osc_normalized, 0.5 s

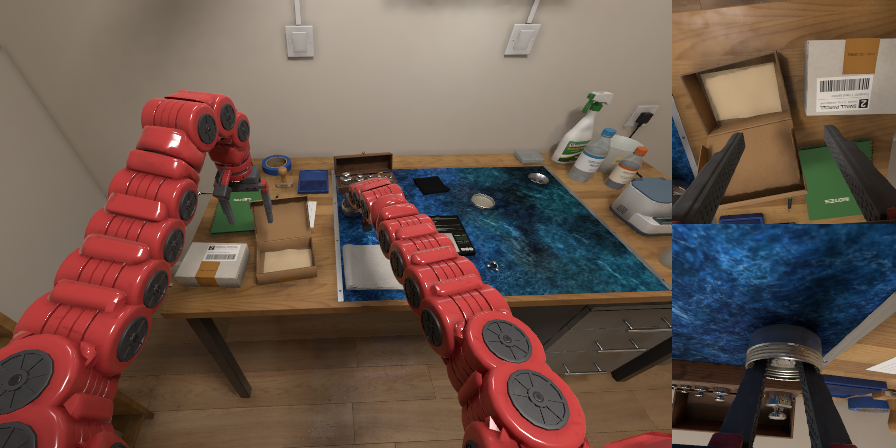R 901 -85 774, 70 7 -71, -11 99 -1, 29. L 691 180 911, 7 0 -100, 0 100 0, 80. Camera 168 -3 1377, 73 -3 -69, -4 -100 0

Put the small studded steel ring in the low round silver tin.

[0.000, 0.005, 0.010, 0.000, 0.000, 0.000, 0.26, 0.000, 0.000, 0.000, 0.000, 0.000, 0.000, -1.00]
